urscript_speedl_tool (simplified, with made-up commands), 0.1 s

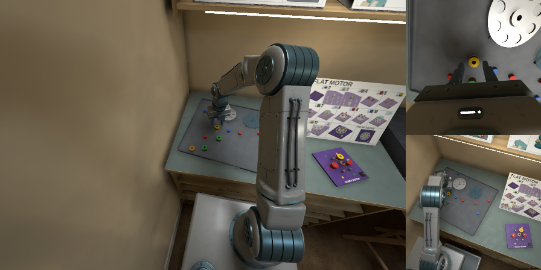R 78 635 550, 0 100 0, 97 0 22, 44. Base. Camera 683, 0 80 60, 100 0 0

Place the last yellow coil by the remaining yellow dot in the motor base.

speedl(in_tool([0.000, 0.006, 0.043, 0.00, 0.00, 0.00]), a=5)
rq_move(154)
set_base([0.000, 0.000, 0.00])
